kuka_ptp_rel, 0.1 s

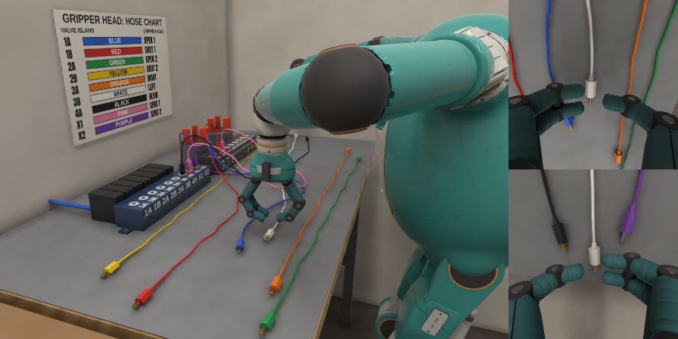R joints 69 77 -73 64 99 -75 -11, 493 -536 39, 1 0 -100, 98 20 1, 19, tips 0 -19 129, 12 18 130, -12 17 130. L joints 57 83 -61 131 81 -78 62, 324 283 39, 1 -2 -100, -100 0 -1, 20, tips 0 19 130, 12 -18 131, -12 -18 131. Torso joints 486. Base. Camera 97 968 391, 34 -88 -32, -93 -36 -1

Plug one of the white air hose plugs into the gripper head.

R: PTP_REL {A1 -0.64, A2 -0.42, A3 -0.12, A4 0.33, A5 -0.71, A6 1.09, A7 0.15}
R: GRIP(19.7)
L: PTP_REL {A1 -0.66, A2 -0.51, A3 -0.47, A4 -0.35, A5 -1.09, A6 0.50, A7 0.06}
L: GRIP(20.0)
